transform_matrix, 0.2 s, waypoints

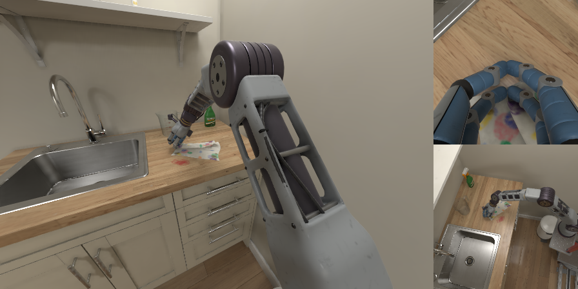R 1036 220 944, 31 46 -83, 82 -57 0, 0, tips 18 -3 147, 18 7 148, -18 8 148, -18 -5 147. Base. Head -14 28. Camera 333 167 1294, 86 -22 -47, -25 -97 0
matrix: 0.473 0.824 0.312 1.036 0.685 -0.566 0.459 0.220 0.554 -0.003 -0.832 0.944; gripper: 0.000; thumb: 0.018 -0.003 0.147; index: 0.018 0.007 0.148; middle: -0.018 0.008 0.148; ring: -0.018 -0.005 0.147
base: 0.000 0.000 0.000
head: -0.249 0.486

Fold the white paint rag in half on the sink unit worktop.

matrix: 0.472 0.825 0.311 1.031 0.685 -0.566 0.459 0.223 0.555 -0.003 -0.832 0.943; thumb: 0.018 0.027 0.127; index: 0.018 -0.036 0.117; middle: -0.018 -0.034 0.118; ring: -0.018 0.035 0.118
head: -0.251 0.487
